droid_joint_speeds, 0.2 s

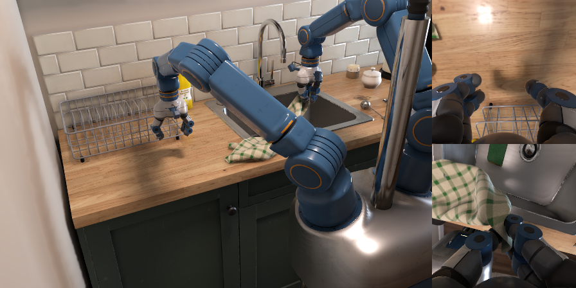R joints -40 35 -40 95 2 59 79, 490 -126 1061, 0 0 -100, 26 -97 0, 0, tips 0 -7 117, 18 8 119, -17 8 120. L joints 30 36 23 76 -36 69 -88, 529 370 1026, 0 0 -100, -1 100 0, 62, tips 0 43 116, 15 -42 117, -15 -42 117. Torso joints 193. Camera -603 672 1604, 81 -33 -48, -39 -92 -5

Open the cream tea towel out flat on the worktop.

[0.00, 0.00, 0.00, 0.00, 0.00, 0.00, 0.00, 1.00, 0.000, 0.000, 0.000, 0.000, 0.000, 0.000, 0.000, 0.000, 0.000, -0.10, -0.03, -0.07, 0.12, 0.03, -0.08, 0.43, 0.46, 0.000, 0.000, 0.000, 0.000, 0.000, 0.000, 0.000, 0.000, 0.000, 0.000]
